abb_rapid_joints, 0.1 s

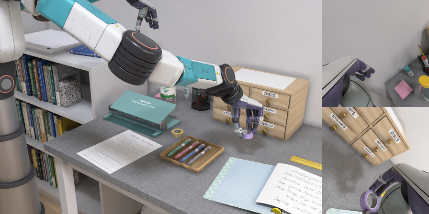R joints 12 61 -25 70 37 -37 22, 468 -613 100, -6 -25 -97, 97 -26 0, 34, tips 15 18 122, 24 67 123, 6 67 123, -9 31 76, -18 31 68. L joints 64 2 -58 76 23 -89 55, 619 -85 331, 0 0 -100, -100 0 0, 93, tips 15 10 122, 21 -103 119, 4 -105 123, -13 -106 119, -28 -101 98. Torso joints 528. Camera -519 -1036 646, 72 56 -41, 61 -79 -1
T_ROB_R: MoveAbsJ [12.0,61.3,-25.1,70.3,37.0,-37.5,21.7], vmax, fine, tool0;
T_ROB_R: g_MoveTo 33.6;
T_ROB_R: Set_thumb [15.3,18.3,122.0];
T_ROB_R: Set_index [24.0,67.2,123.1];
T_ROB_R: Set_middle [6.3,66.6,122.7];
T_ROB_R: Set_ring [-8.7,30.6,75.7];
T_ROB_R: Set_little [-18.1,31.3,67.6];
T_ROB_L: MoveAbsJ [64.2,1.8,-58.5,75.6,23.2,-88.8,54.8], vmax, fine, tool0;
T_ROB_L: g_MoveTo 93.1;
T_ROB_L: Set_thumb [15.0,9.7,122.0];
T_ROB_L: Set_index [21.3,-103.4,119.1];
T_ROB_L: Set_middle [4.0,-104.9,122.9];
T_ROB_L: Set_ring [-12.6,-105.6,119.4];
T_ROB_L: Set_little [-28.4,-101.5,98.4];
Set_torso [528.3];

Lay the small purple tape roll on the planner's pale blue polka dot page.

T_ROB_R: MoveAbsJ [2.6,66.3,-22.6,73.2,39.3,-32.3,24.8], vmax, fine, tool0;
T_ROB_R: g_MoveTo 18.7;
T_ROB_R: Set_thumb [15.5,21.5,121.2];
T_ROB_R: Set_index [23.7,65.2,122.7];
T_ROB_R: Set_middle [6.3,64.8,123.0];
T_ROB_R: Set_ring [-8.8,30.4,75.0];
T_ROB_R: Set_little [-17.5,31.7,68.2];
T_ROB_L: MoveAbsJ [64.3,1.8,-58.5,75.6,23.2,-88.9,54.9], vmax, fine, tool0;
